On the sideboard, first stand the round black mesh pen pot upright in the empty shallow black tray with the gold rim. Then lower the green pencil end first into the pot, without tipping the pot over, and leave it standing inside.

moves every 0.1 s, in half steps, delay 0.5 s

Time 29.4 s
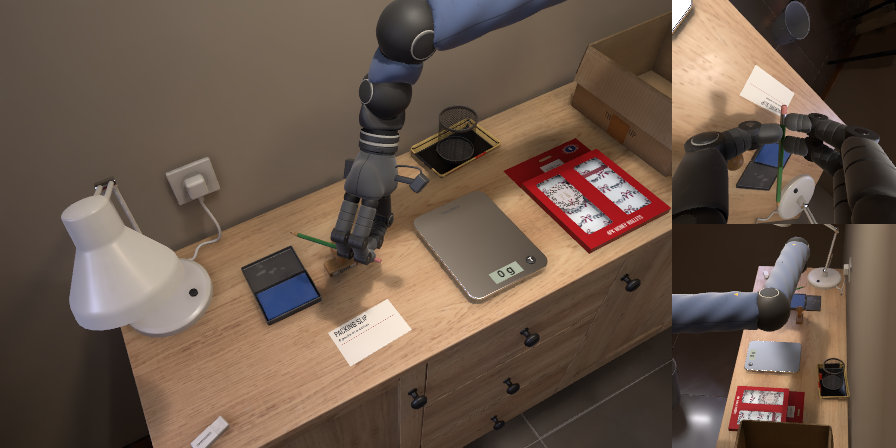C550 R502682384480584449453446430001t500486658i515510659m485510659e621587454

R541478559471538498500e609534533
R540476557469538500500e606528529
R540476557469536500500
R538474557471536500500
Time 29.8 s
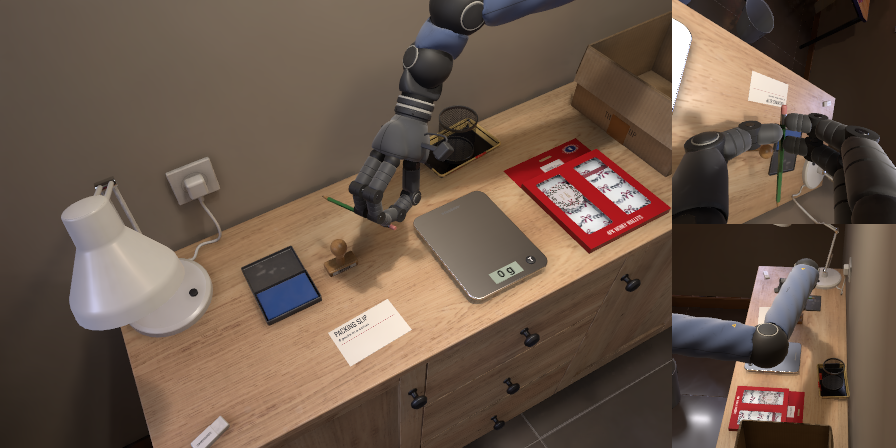C550 R510676398465572440436435459001t500486658i515510659m485510659e645596467

R538476557471536500500
R540478555471538500500
R540476557471538500500
R538476557471536500500
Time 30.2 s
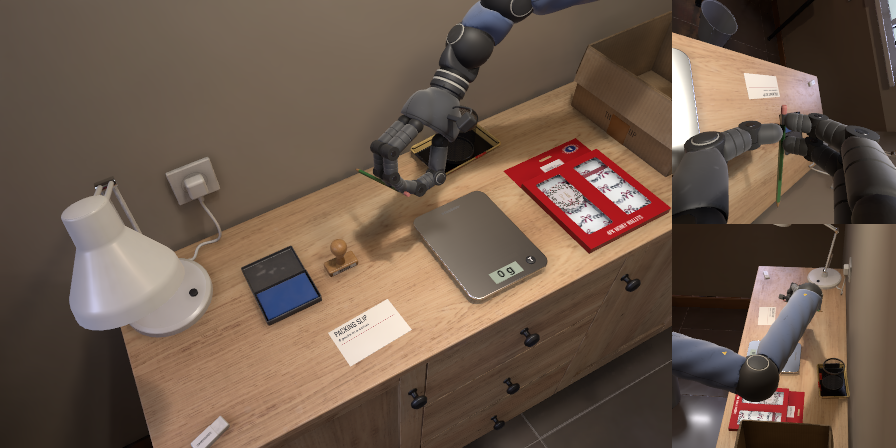C550 R518671411449560438428431492001t500486658i515510659m485510659e668601474

R538476555471536500500
R538476555471538500500
R538476555471538500500e573478499
R538476555471536500500
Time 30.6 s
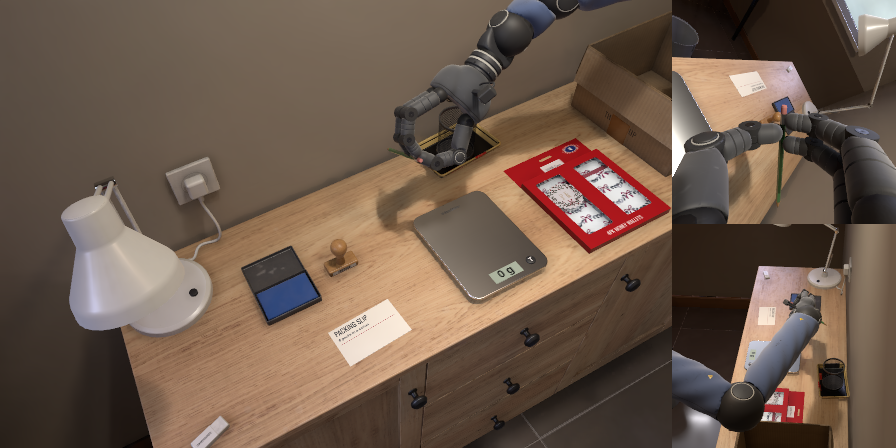C550 R526666424433549444430434526001t500486658i515510659m485510659e690604478

R536478558471538500500
R534482556473538499500
R532484559473536499500
R531488559473536499500
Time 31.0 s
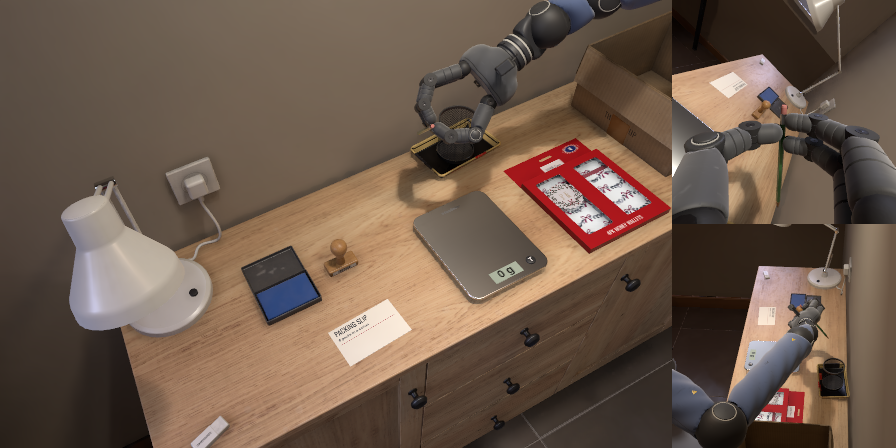C550 R533661437419539455441443557001t500486658i515510659m485510659e708602478

R528492558480530500500
R524496556488518500500
R516498550
R509502533
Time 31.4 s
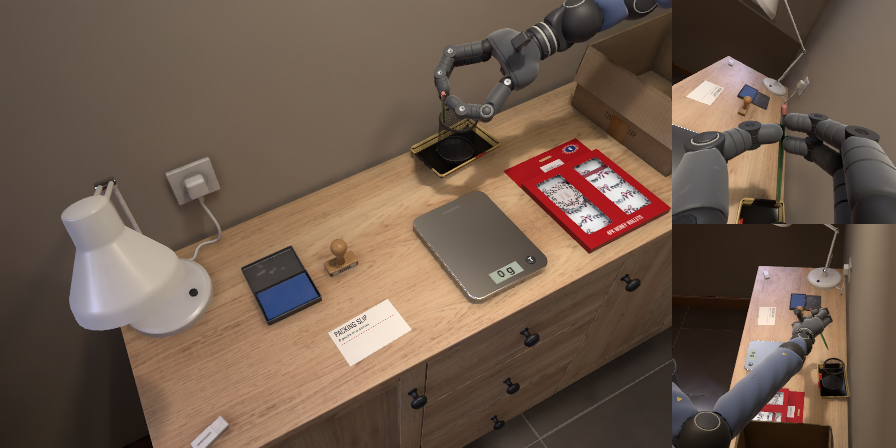C550 R540657451410532472460458581001t500486658i515510659m485510659e722596478

R503502516
R501500504500502500500
hold
hold
